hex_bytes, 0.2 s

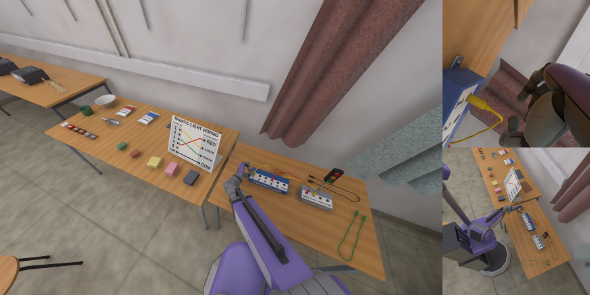R 203 810 526, 93 24 26, -27 1 96, 9, tips 17 28 104, 18 67 105, 6 36 87, -8 31 78, -18 32 70. Base. Head 23 49. Camera 926, 0 75 66, 100 0 0

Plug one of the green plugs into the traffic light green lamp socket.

7EF7DB7B883E8328A2EB07FD80F8028037F2802800800800800800800800800800800800800800800
